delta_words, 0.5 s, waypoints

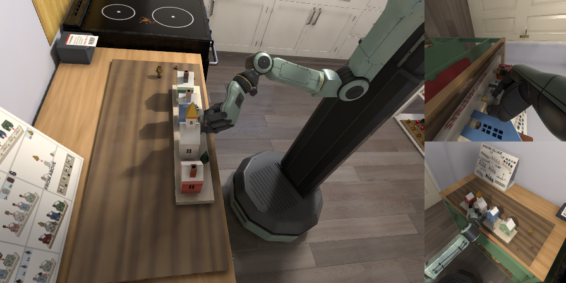R 63 609 550, -79 61 -6, 11 4 -99, 13, tips 20 32 148, 21 74 150, 9 54 76, -13 52 67. Base. Camera 695, 12 78 61, 99 -15 0

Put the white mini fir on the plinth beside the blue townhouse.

R right 1 down 5 tipaway 0 close 13t499508498i501493498m500500500r500499501 B500500500
